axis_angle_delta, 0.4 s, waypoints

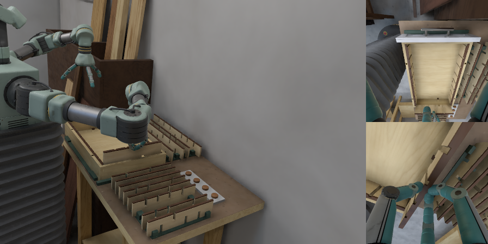R 392 -337 121, 2 3 -100, -24 -97 -3, 5, tips 0 -16 146, 7 6 143, -3 6 145. L 454 150 266, 1 0 -100, 95 30 1, 142, tips 0 109 127, 95 -55 129, -95 -55 129. Base. Camera -367 -1246 715, 70 61 -37, 68 -72 11

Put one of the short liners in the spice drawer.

right position: 0.0 0.0 -0.3; rotation: 1.00 0.08 -0.02 0.5; gripper: 1.9; thumb: 0.0 2.6 -1.5; index: -2.1 -1.5 -1.8; middle: 2.5 -1.8 -2.4
left position: 0.0 0.0 0.0; thumb: 0.0 0.0 0.0; index: 0.1 -0.1 -0.1; middle: -0.1 -0.1 -0.1
base: 0.0 0.0 0.0
